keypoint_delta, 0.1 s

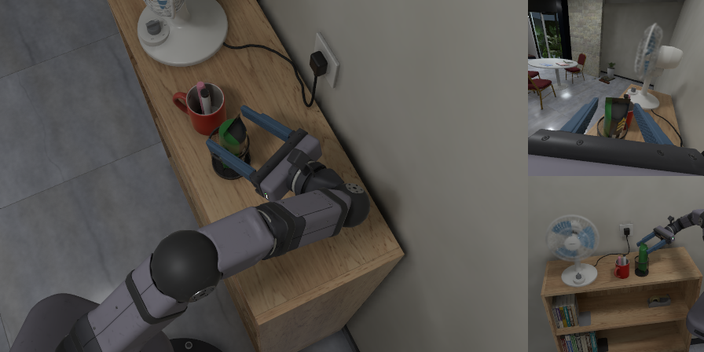R -66 955 489, -72 26 64, 66 0 75, 82. Camera 2202, 0 92 38, 100 0 0

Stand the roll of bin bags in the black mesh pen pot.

R511460491486500483516500517
